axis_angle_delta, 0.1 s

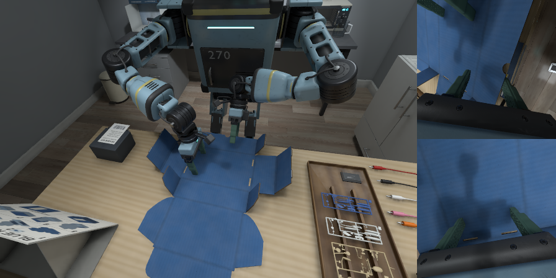R 487 -61 16, 1 17 -98, 100 -3 0, 93. L 361 54 33, 52 -2 -85, -85 4 -52, 64. Base. Camera 942 124 602, -69 -21 -70, -23 97 -7

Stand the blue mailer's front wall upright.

right position: -0.1 -0.1 -1.2; rotation: -0.15 0.75 0.65 0.3; gripper: 9.4
left position: 0.6 0.0 1.4; rotation: -0.25 -0.97 0.00 1.4; gripper: 6.4
base: 0.0 0.0 0.0
